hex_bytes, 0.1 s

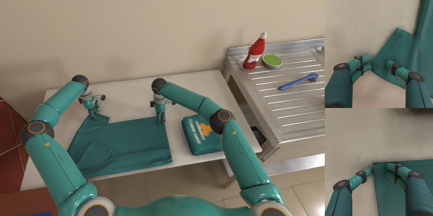R -11 824 562, -1 100 0, 16 0 -99, 33, tips 0 -26 146, 12 25 146, -12 24 146. L -359 824 583, 0 100 0, 17 0 -99, 32, tips 0 25 145, 12 -25 146, -12 -24 146. Base. Camera 842, 0 80 60, 100 0 0

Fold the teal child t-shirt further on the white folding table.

800804807800800800C508008197F98007F37FE8007F27FF800800800800800800C778007EA7FE800812800800819801800800800
